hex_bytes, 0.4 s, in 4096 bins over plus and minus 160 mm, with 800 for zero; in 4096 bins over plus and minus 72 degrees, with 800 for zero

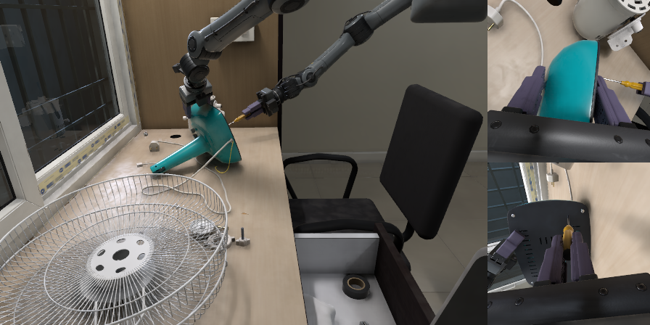R 1 354 1274, -84 38 -38, 31 92 23, 12. L -170 295 1145, -11 76 64, 84 -27 47, 60. Base. Camera 461, -1 40 92, 100 3 0

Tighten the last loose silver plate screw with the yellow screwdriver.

7CF90581B7EF7F8315FFF800800800800800800BEC800800800
